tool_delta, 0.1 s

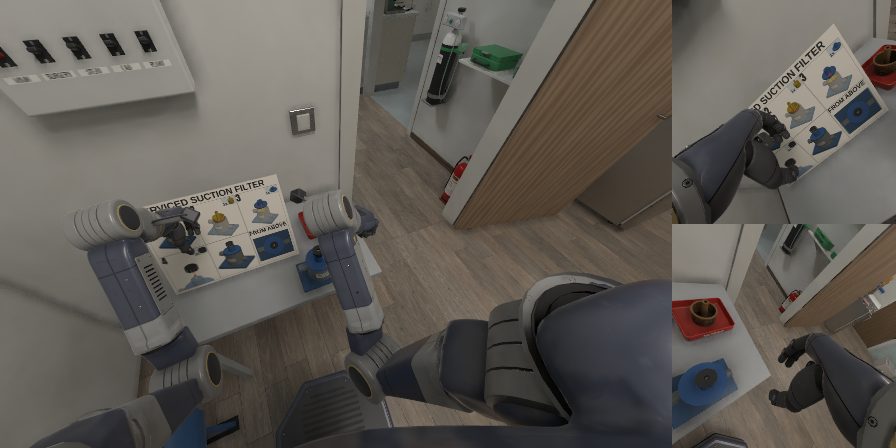R 42 499 357, 0 100 0, 59 0 81, 44, tips 15 17 125, 24 76 125, 7 76 126, -10 40 66, -21 39 59. L -363 484 335, 0 100 0, 25 0 -97, 44, tips 15 -18 124, 23 -76 125, 6 -77 125, -10 -41 66, -21 -39 59. Base. Camera 750, 0 78 63, 100 0 0

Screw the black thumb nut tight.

done
